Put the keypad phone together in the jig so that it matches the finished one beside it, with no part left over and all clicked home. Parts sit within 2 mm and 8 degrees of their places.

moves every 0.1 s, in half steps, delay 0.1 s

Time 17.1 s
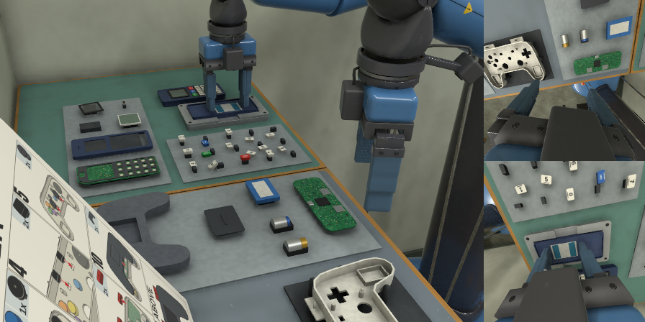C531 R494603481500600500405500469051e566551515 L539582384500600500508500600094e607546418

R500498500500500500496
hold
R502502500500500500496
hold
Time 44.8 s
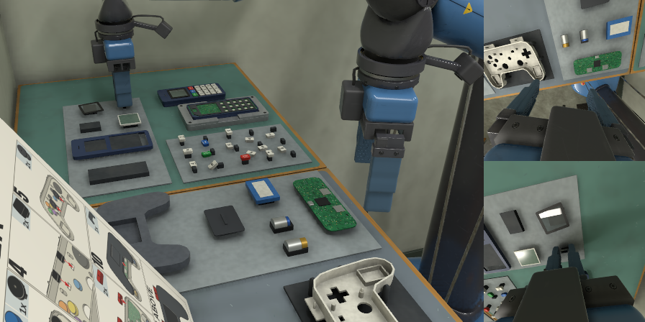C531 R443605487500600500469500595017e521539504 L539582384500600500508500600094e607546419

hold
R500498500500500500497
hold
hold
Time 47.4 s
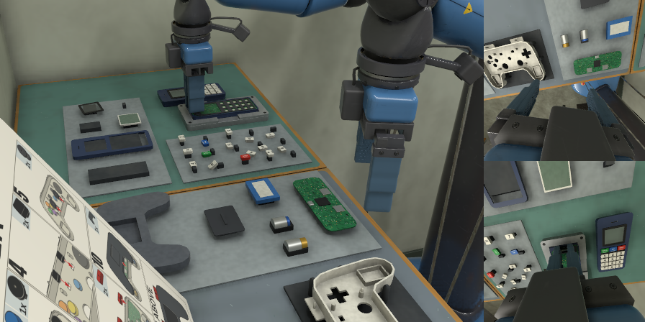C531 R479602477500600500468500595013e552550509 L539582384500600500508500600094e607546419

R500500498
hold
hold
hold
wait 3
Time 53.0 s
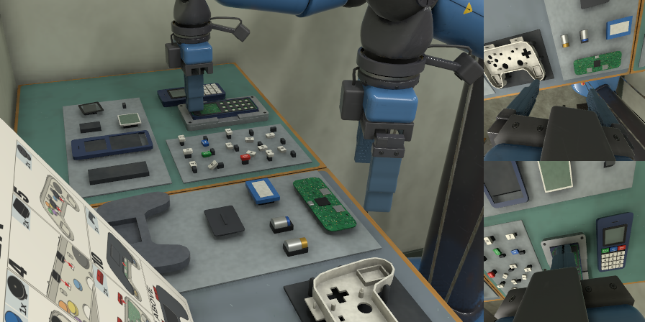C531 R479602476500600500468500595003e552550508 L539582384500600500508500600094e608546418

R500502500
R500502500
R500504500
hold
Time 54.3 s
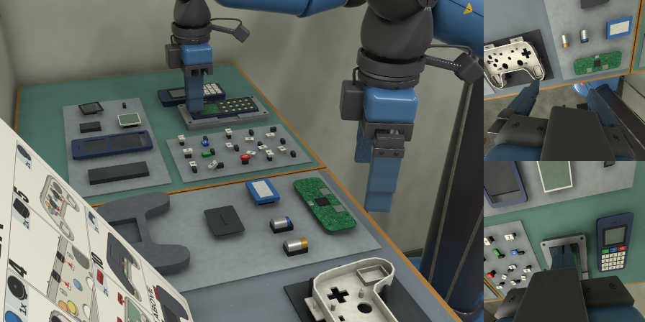C531 R479602477500600500469500595003e552550508 L539582384500600500508500600094e608546418

hold
hold
hold
hold
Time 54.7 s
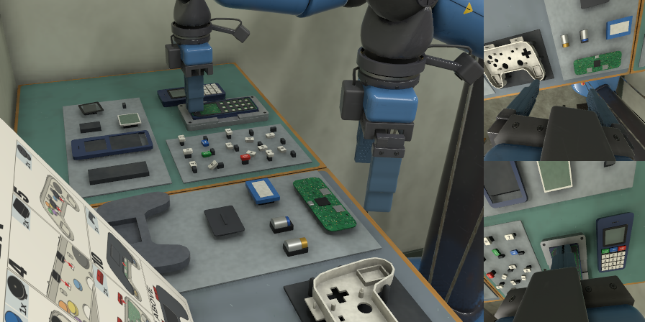C531 R479602477500600500469500595003e552550508 L539582384500600500508500600094e608546418

hold
hold
hold
hold
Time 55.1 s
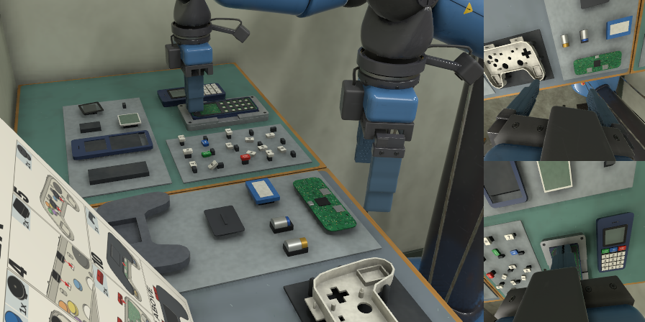C531 R479602477500600500469500595003e552550508 L539582384500600500508500600094e608546418

hold
hold
hold
hold
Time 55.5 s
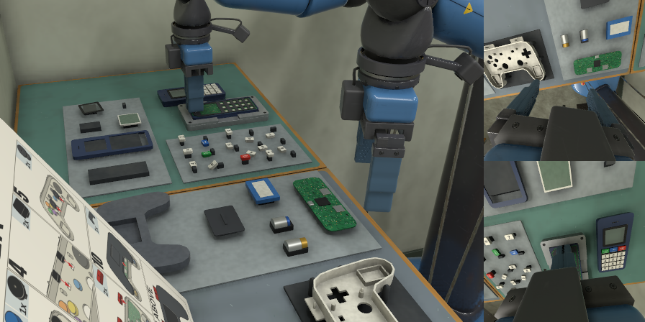C531 R479602477500600500469500595003e552550508 L539582384500600500508500600094e608546418

hold
hold
hold
hold
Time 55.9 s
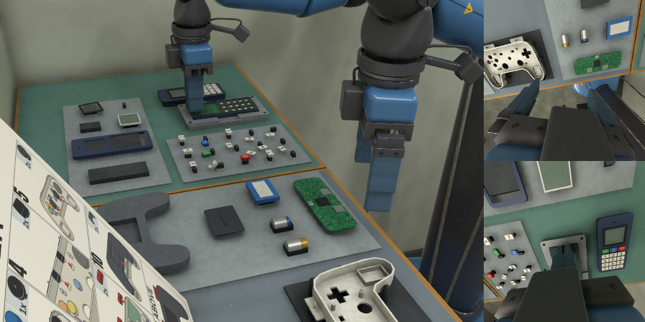C531 R479602477500600500469500595003e552550508 L539582384500600500508500600094e607546419

hold
hold
R496488499500500500506
R487478497500500500540
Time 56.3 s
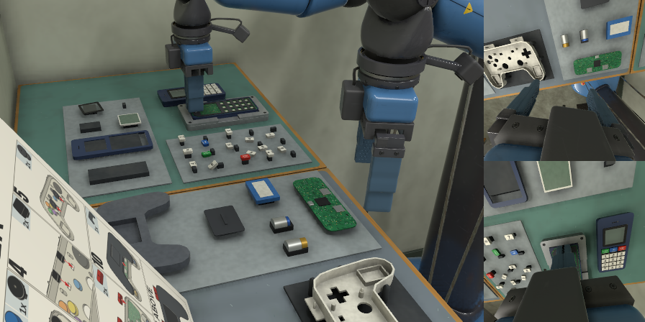C531 R479602477500600500469500595003e551550508 L539582384500600500508500600094e608546418

R467482491500500500540
R446492487500500500540
R435496486500500500540
R435496484500500500531
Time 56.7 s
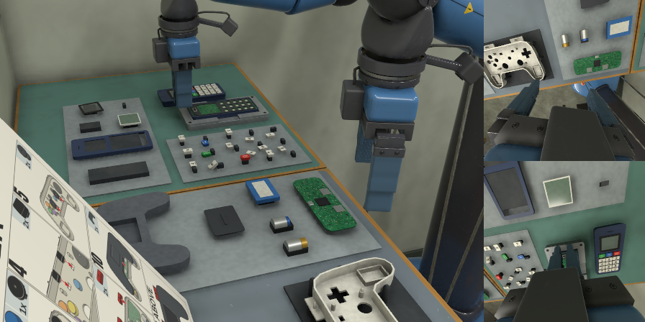C531 R470599474500600500468500595026e541547504 L540582384500600500508500600094e607546419

R435496484
R437498485
R440506487
R446514487
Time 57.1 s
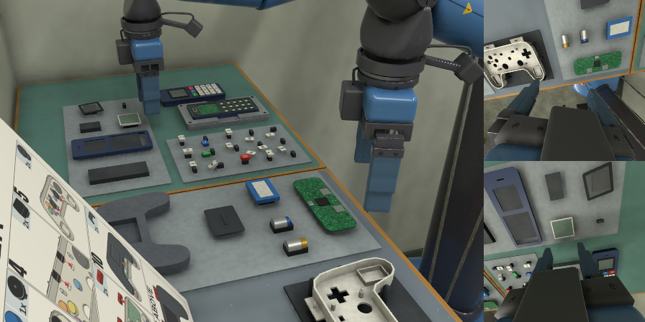C531 R455599471501600501468500595049e528542500 L539582384500600500508500600094e607546419

R467522491
R489526496
R500516500
R502504502
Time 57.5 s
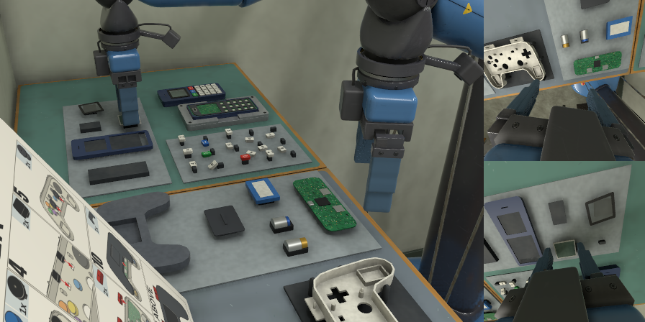C531 R449604469501600501468500595049e523540498 L539582384500600500508500600094e607546419

hold
hold
hold
hold
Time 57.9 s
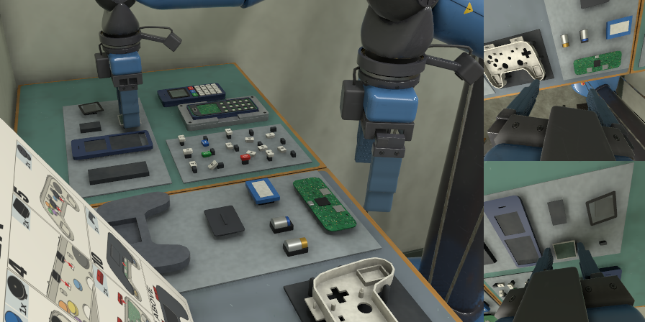C531 R449604469500600500468500595049e524540498 L539582384500600500508500600094e607546419

R500500500
R500500502
hold
hold
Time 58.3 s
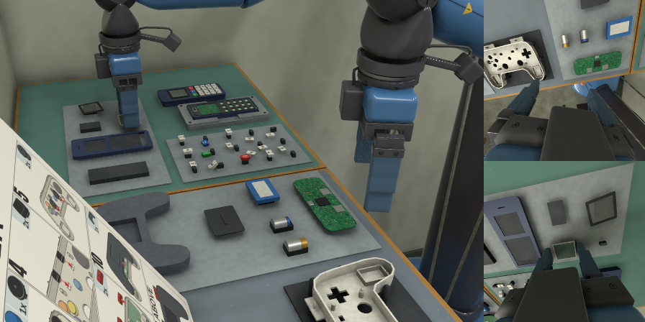C531 R449604469500600500468500595049e524540498 L539582384500600500508500600094e607546418

R498500500
hold
R500500500
R502500500500500500497
hold
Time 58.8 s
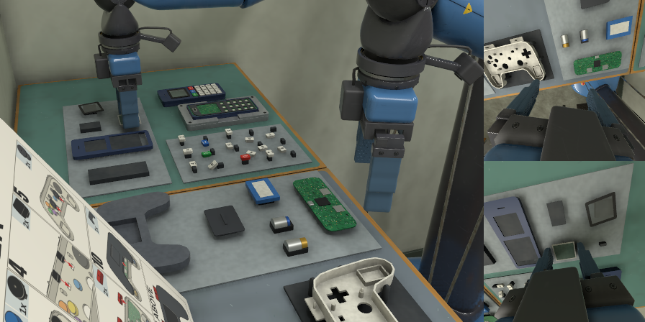C531 R449605469500600500468500595049e523540498 L539582384500600500508500600094e607546418

hold
R500498500500500500497
hold
R500500500500500500497
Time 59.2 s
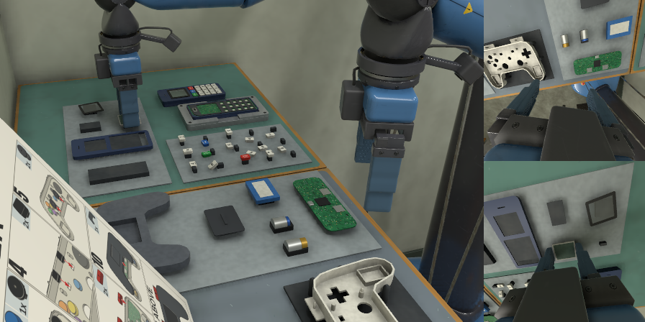C531 R449604469500600500468500595043e523540498 L539582384500600500508500600094e608546418

hold
R500500502500500500497
hold
hold
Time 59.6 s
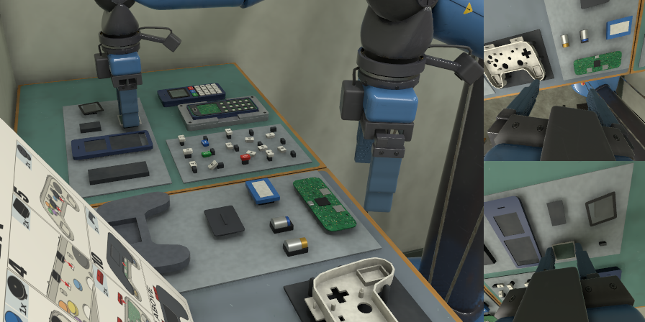C531 R449604469500600500468500595041e523540498 L539582384500600500508500600094e608546418

R500500500500500500497
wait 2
R502486500
R506474501
R528478506
R550486514
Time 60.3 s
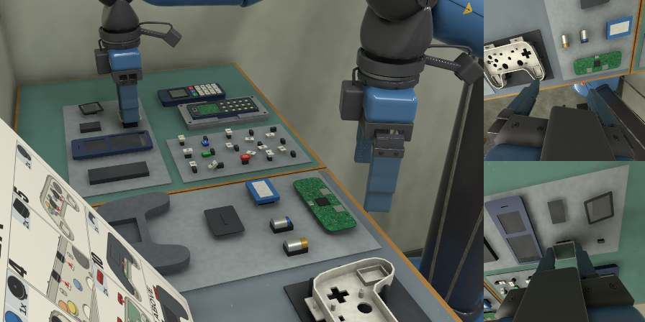C531 R450601470500600500468500595041e526541499 L539582384500600500508500600094e607546418

R561494515
R561498515
R561500515
R559500516
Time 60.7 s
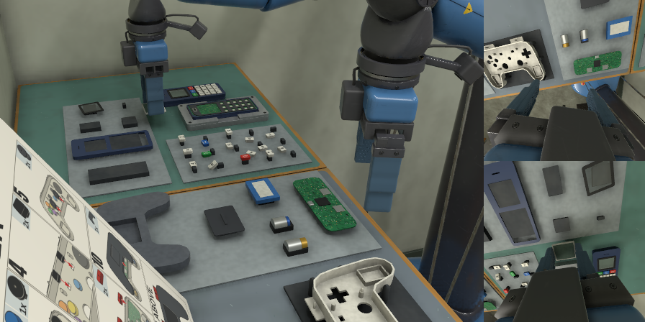C531 R464600473500600500468500595041e539547504 L539582384500600500508500600094e607546418

R559500516
R561500515
R561498515
R558498514
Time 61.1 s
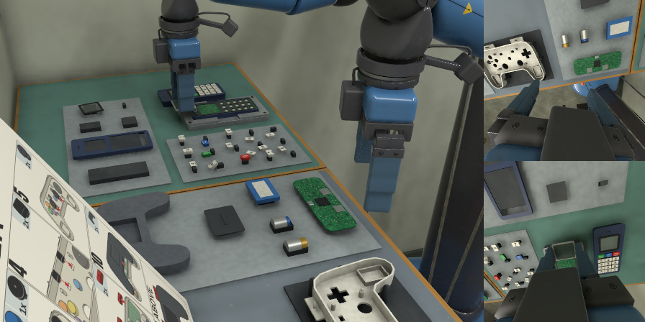C531 R477600477500600500468500595041e552550509 L539582384500600500508500600094e607546418

R541508511
R522516507
R509512502
hold
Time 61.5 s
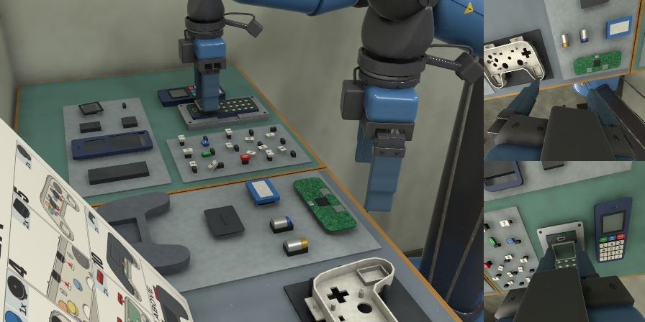C531 R485602479500600500468500595041e557551511 L540582384500600500508500600094e608546418

hold
hold
hold
hold
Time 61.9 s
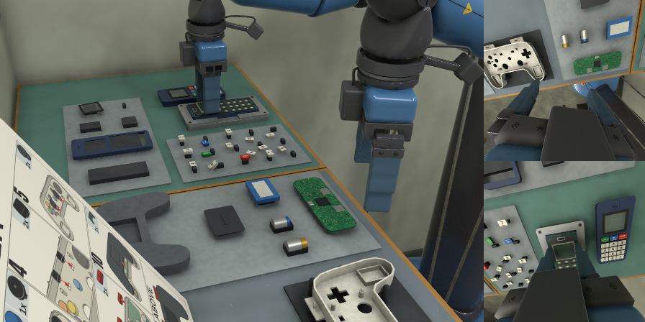C531 R485602479500600500468500595041e557551511 L539582384500600500508500600094e607546418

R500502500500502500500
hold
hold
R500500500
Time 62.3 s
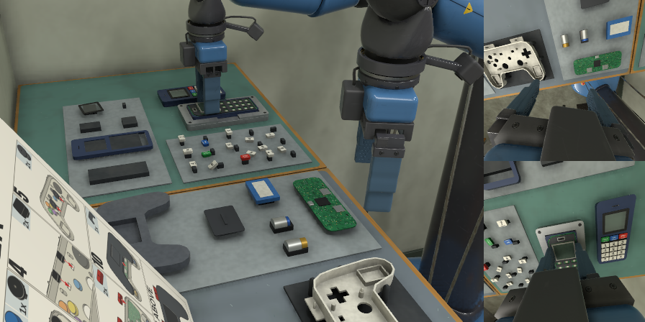C531 R485602479500600500469500595041e557551511 L539582384500600500508500600094e607546419

R500502500
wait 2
R502502500
hold
R500500500
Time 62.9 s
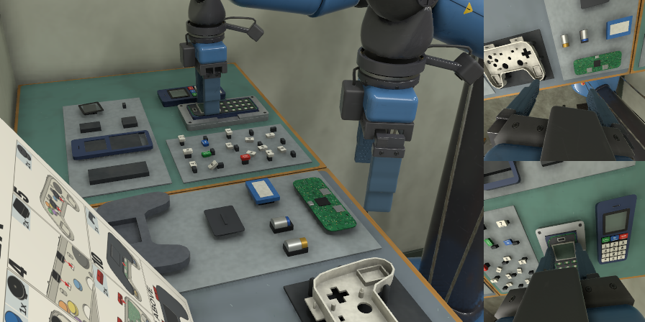C531 R485602479500600501469500595041e557551511 L539582384500600500508500600094e607546419

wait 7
R502502500
hold
hold
hold
hold
R500500500
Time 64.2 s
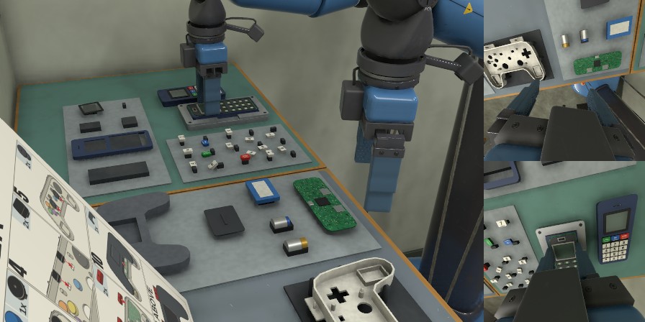C531 R485603478500600501469500595041e557551511 L539582384500600500508500600094e608546418

hold
hold
R500500498
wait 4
R500500500500500500506
hold
hold
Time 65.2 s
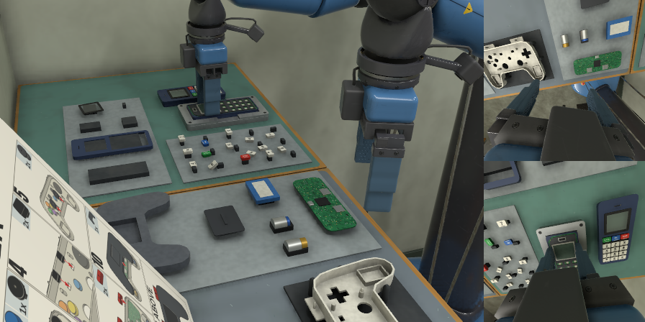C531 R485603478500600501469500595041e557551511 L539582384500600500508500600094e607546419

hold
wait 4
R500498500
R500496502
R500494500498500500471
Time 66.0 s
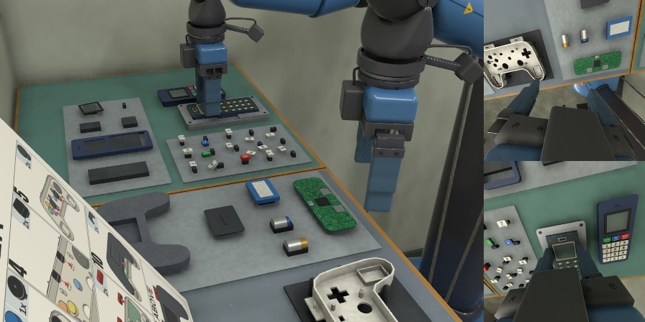C531 R485602478500600501469500595047e557551511 L539582384500600500508500600094e608546418

R500496500
hold
hold
hold
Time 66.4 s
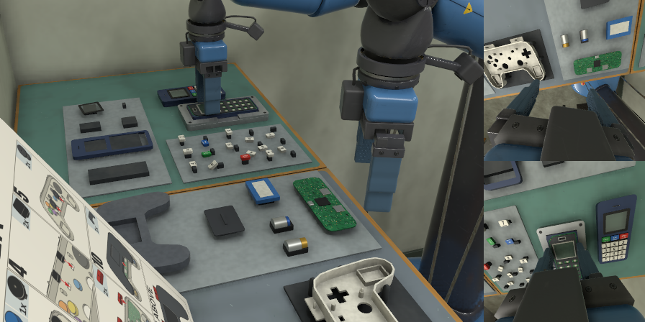C531 R485602478500600500469500595045e558551511 L539582384500600500508500600094e607546419

hold
hold
hold
hold
R500502500
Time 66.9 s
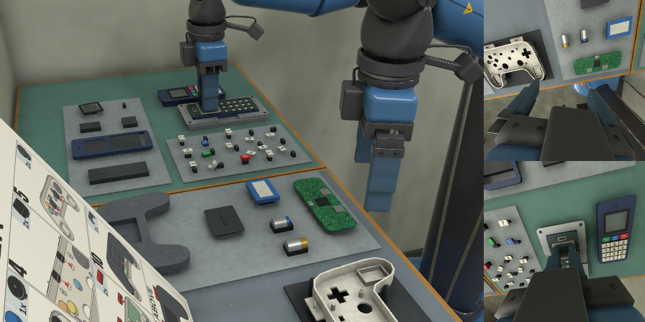C531 R485602478500600500469500595018e558551511 L539582384500600500508500600094e607546419

hold
R500502500
R500504500
hold
R500506500
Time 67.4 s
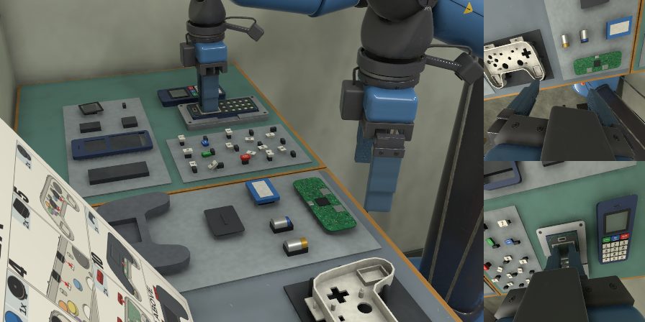C531 R485602478500600500469500595018e557551511 L540582384500600500508500600094e607546419

hold
R500508500
R500510500
R500512500
hold
R498500500
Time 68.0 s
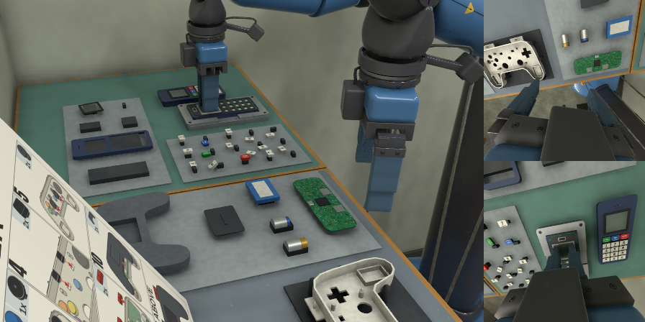C531 R485602478500600500469500595018e557551511 L540582384500600500508500600094e608546419

hold
R500502500500500500500
hold
hold
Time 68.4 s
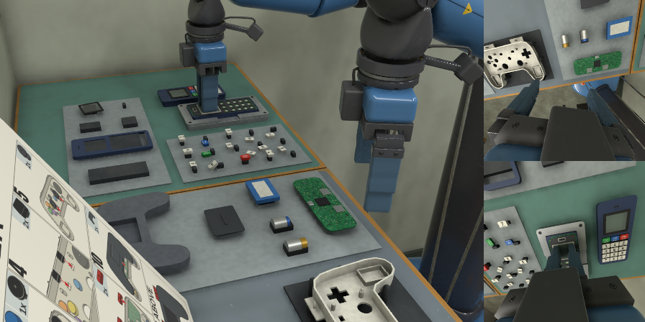C531 R485602478500600500469500595018e557551511 L539582384500600500508500600094e607546418

hold
R502492500500504500500
R503482497500510500503
R510482488500520500503
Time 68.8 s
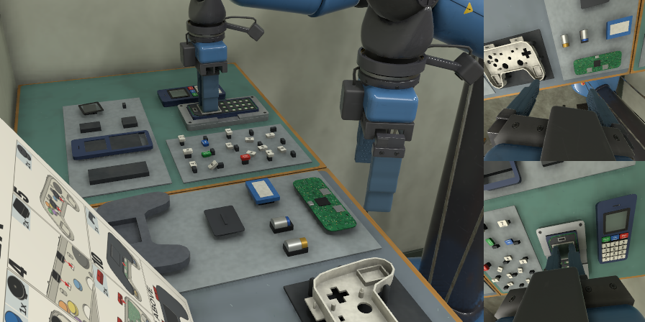C531 R485601478500600500471500596018e558551511 L539582384500600500508500600094e607546418

R516490478500528500503
R519496473500532500497
R521498473500534500500
R521498473500532500500
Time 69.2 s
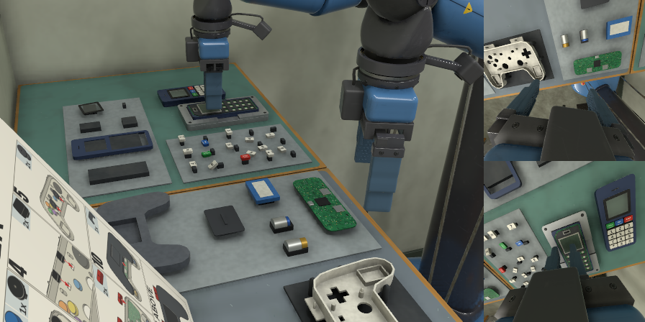C531 R489599473500600500493500600021e559551511 L539582384500600500508500600094e607546418

R519500473500532500500
R519500473500532500505
R518500471498532498500
R518500471498532498500
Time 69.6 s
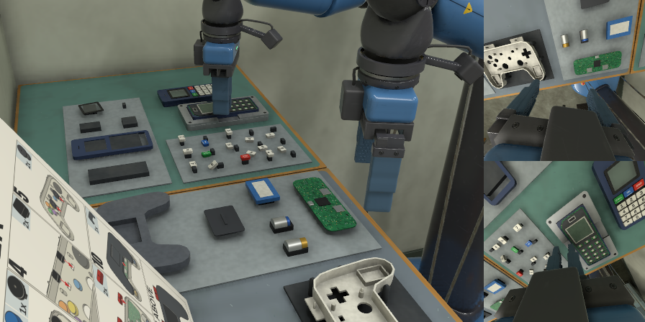C531 R493599467500600501518499598016e559551511 L539582384500600500508500600094e607546418

R520500471500532500500
R520500471500532500500
R519498473500532500500
R519498473500532500500
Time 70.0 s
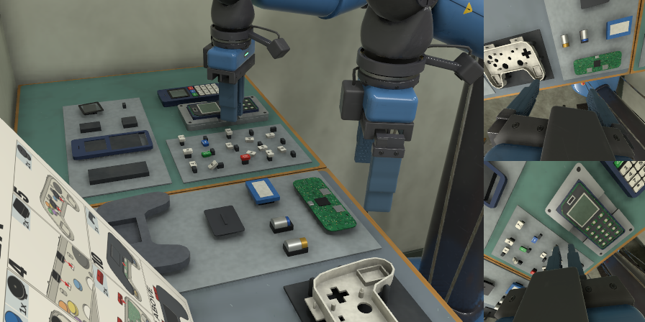C531 R497599461500600500542500591016e559551510 L539582384500600500508500600094e607546418

R519500473498532500500
R519500473498534500500
R521500473500534500500
R521500473500532500500
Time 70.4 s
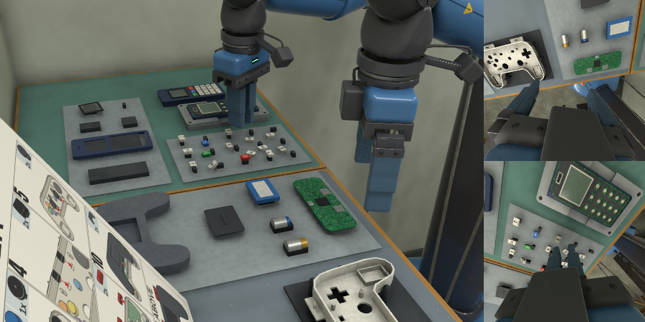C531 R502599455500600500564500577016e559551509 L539582384500600500508500600094e607546418

R519498473500532500500
R519498473500532498500
R518500471498532498500
R520500471498532500500
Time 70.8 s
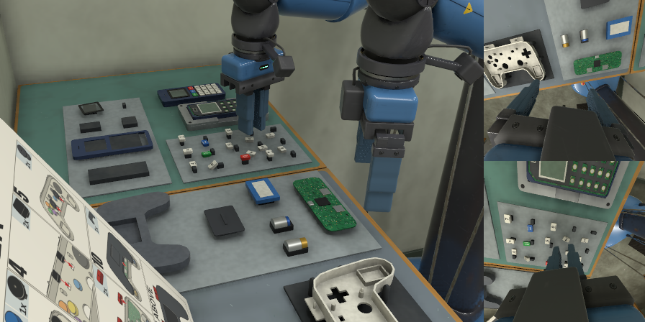C531 R506599449500600500581500558016e559551507 L539582384500600500508500600094e607546419

R521500473500532500500
R519502473500532500500
R517504474500530500500
R512512481500520500500
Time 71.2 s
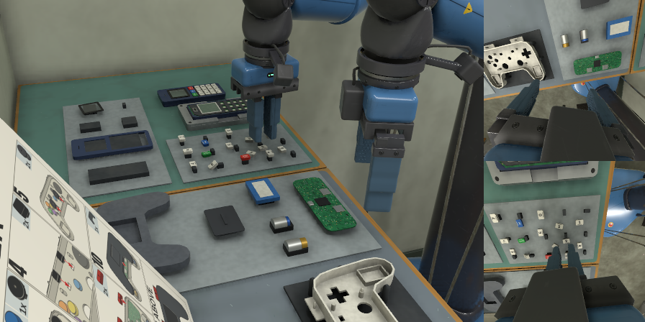C531 R510600442500600500593500536016e558550505 L539582384500600500508500600094e607546419

R508522490
R503516495
hold
R500500500
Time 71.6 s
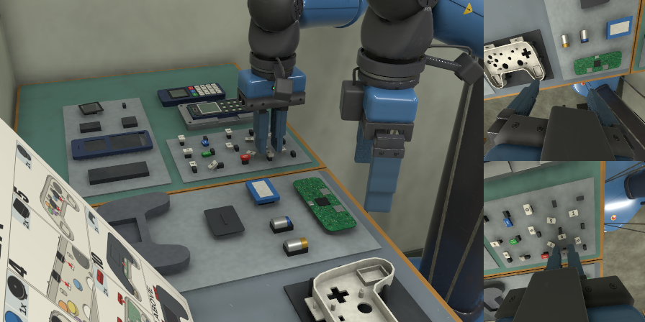C531 R512603440500600500595500531016e558550505 L539582384500600500508500600094e608546418

hold
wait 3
R500500500
R500502502
R500504502
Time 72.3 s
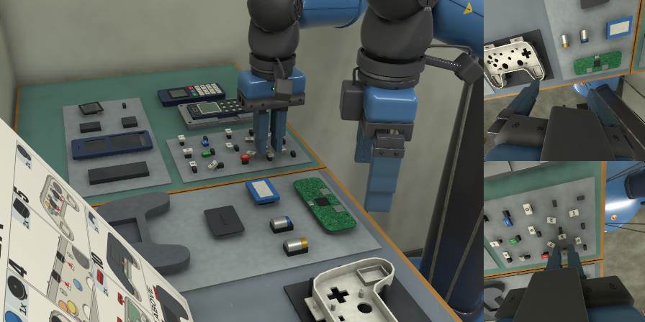C531 R512603440500600500595500531016e558550505 L539582384500600500508500600094e608546418

R500504500
R500502500
hold
R500500500500500500496
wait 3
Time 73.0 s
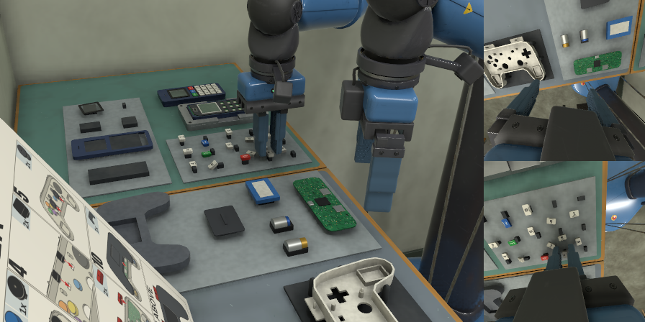C531 R512604440500600500595500531016e558550505 L539582384500600500508500600094e608546418

hold
R500500500500500500497
hold
R500500500500500500497
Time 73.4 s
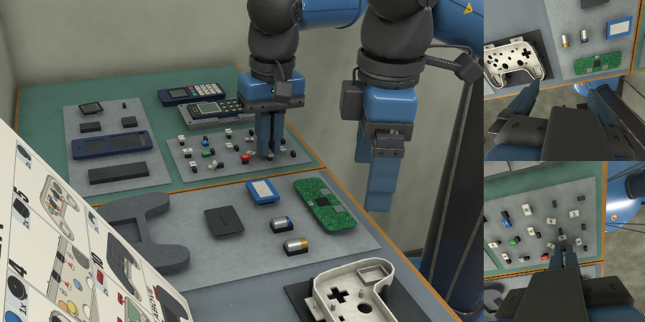C531 R512604440500600500595500531009e558550505 L539582384500600500508500600094e607546419

hold
hold
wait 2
R501484504
R498472511
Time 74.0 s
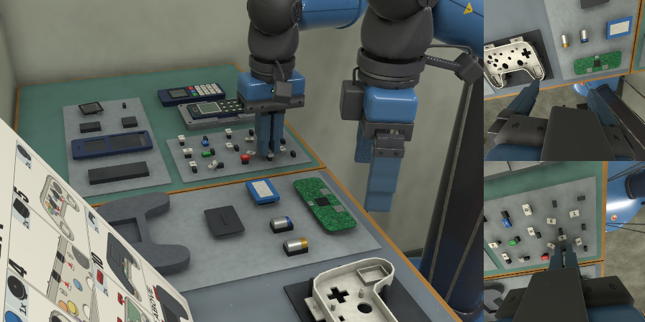C531 R512602441500600500595500531009e558550505 L539582384500600500508500600094e607546419

R495478532
R492490557
R491498570
R489500570
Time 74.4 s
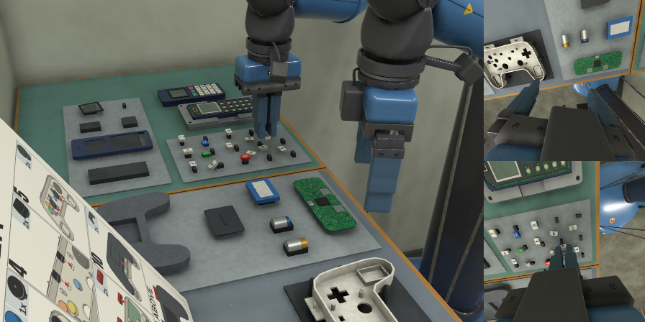C531 R510599451500600500595500531009e562551511 L539582384500600500508500600094e607546418

R489500570
R488500568
R490500568
R491498570
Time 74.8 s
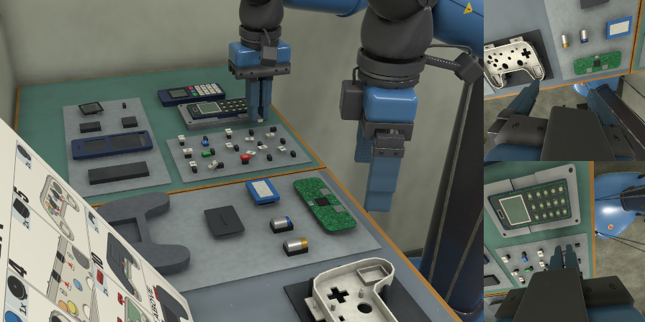C531 R507599467500600499595500531009e568551517 L539582384500600500508500600094e608546418

R491498570
R490502566
R493508551
R496512529
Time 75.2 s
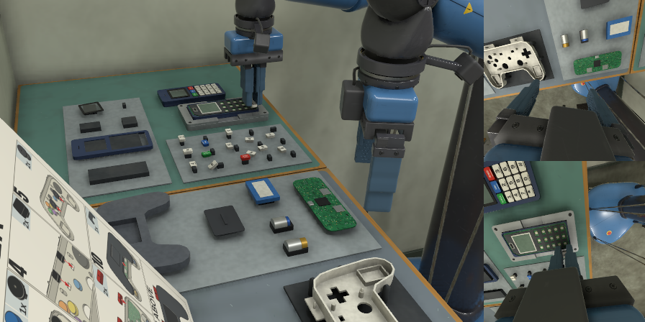C531 R505600481500600499595500531009e574550520 L539582384500600500508500600094e608546418

R499510513
hold
hold
hold
